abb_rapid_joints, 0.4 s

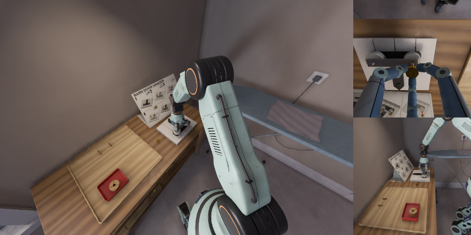R joints 4 39 98 1 35 -90, 506 -39 109, 0 0 -100, 8 100 0, 23, tips 0 -19 146, 18 9 146, -18 11 146. Torso joints 282. Base. Camera 43 177 790, 60 -27 -75, -42 -91 0
MoveAbsJ [4.2,38.9,97.9,1.1,35.5,-90.4], vmax, fine, tool0;
g_MoveTo 23.2;
Set_thumb [0.0,-18.5,146.4];
Set_index [17.6,9.0,145.9];
Set_middle [-17.5,10.7,145.7];
Set_torso [282.3];
Set_base [0.0,0.0,0.0];

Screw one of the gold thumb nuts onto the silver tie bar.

MoveAbsJ [4.2,40.2,97.7,1.1,34.4,-90.4], vmax, fine, tool0;
g_MoveTo 8.5;
Set_thumb [0.0,-5.5,139.7];
Set_index [4.1,-1.1,137.9];
Set_middle [-3.6,1.0,137.8];
Set_base [-0.1,0.0,0.0];
